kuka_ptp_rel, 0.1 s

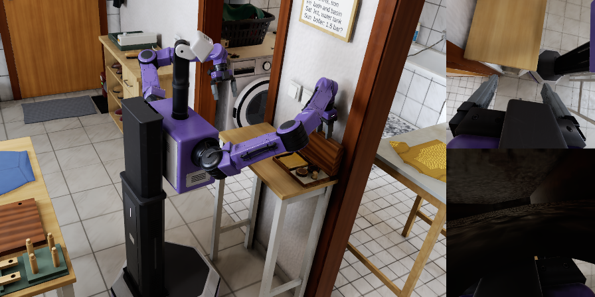R joints 132 39 61 77 -33 -106 69, 596 -259 172, 21 -2 -98, -8 -100 0, 49. L joints 153 67 44 107 -8 -100 -31, 434 244 153, -4 -50 -86, -100 7 0, 94. Torso joints 612. Base. Camera -653 -1276 1011, 50 69 -53, 83 -55 8

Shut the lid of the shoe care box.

R: PTP_REL {A1 -0.03, A2 0.13, A3 0.05, A4 0.10, A5 -0.03, A6 0.16, A7 -0.08}
R: GRIP(0.0)
